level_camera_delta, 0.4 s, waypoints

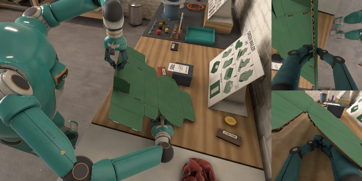R 131 716 555, 8 34 94, 99 -13 -4, 0, tips 0 -2 142, 12 0 145, -12 0 145. L -75 494 662, 0 100 0, -99 0 12, 0, tips 0 6 145, 12 -9 147, -12 -8 147. Base. Camera 742, 1 70 72, 100 -1 0

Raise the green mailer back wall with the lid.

R500500500500500500501t500521486i500483489m500482489 L486543495501502500500t500489495i500514494m500512495 B500500500
